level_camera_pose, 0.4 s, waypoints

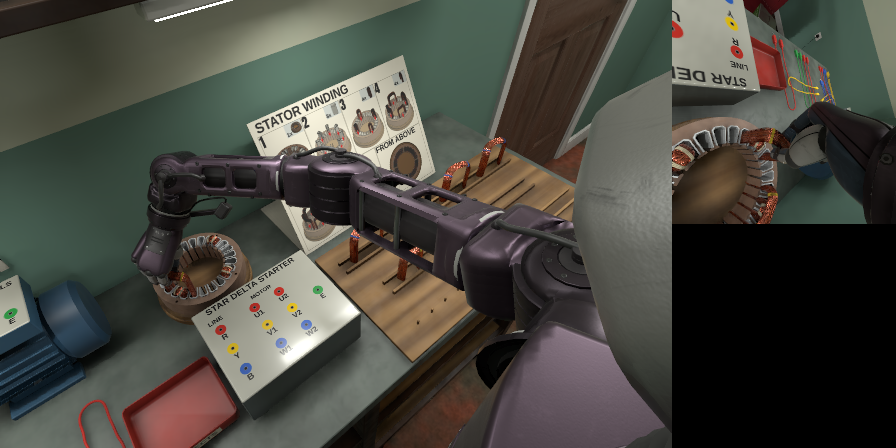R -320 560 393, -25 95 17, -28 9 -96, 0, tips 14 31 105, 14 48 106, 5 37 58, -8 34 51, -18 34 46. Base. Camera 674, -3 74 67, 100 4 0
R420640348475595517472509404000t500500500i500500500m500500500r500500500l500500500 B500500500

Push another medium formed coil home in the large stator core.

R420643348477596516472510404000t500505499i500496499
